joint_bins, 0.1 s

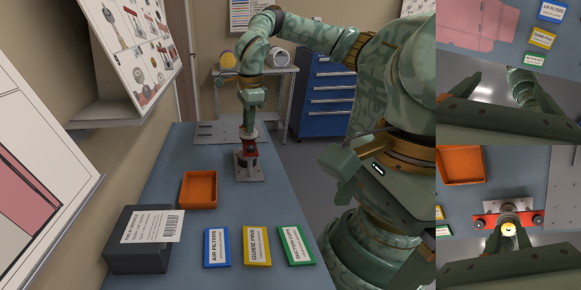R joints 121 33 -109 112 -104 93 -141, 447 -125 149, 1 0 -100, 14 -99 0, 28. L joints 102 69 -74 136 -122 127 -156, 347 272 188, 0 0 -100, 0 -100 0, 110. Torso joints 280. Base. Camera 531 438 434, 2 -85 -53, -100 1 -4

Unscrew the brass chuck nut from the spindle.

128 128 128 128 128 128 128 53 128 128 128 128 128 128 128 255 128 128 128 128
